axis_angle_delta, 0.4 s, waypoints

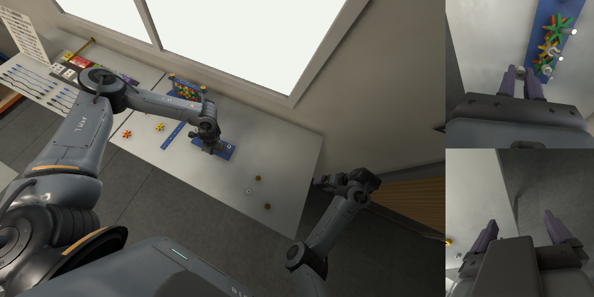R 526 -384 101, 0 0 -100, 0 -100 0, 94. L 426 201 126, 0 0 -100, 100 2 0, 21. Base. Head 28 69. Camera 210 26 850, 32 17 -93, 46 -89 0

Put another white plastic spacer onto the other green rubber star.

right position: 0.0 0.0 0.0
left position: 6.6 8.4 0.6; rotation: 0.67 -0.73 0.15 0.2; gripper: 1.7
base: 0.0 0.0 0.0
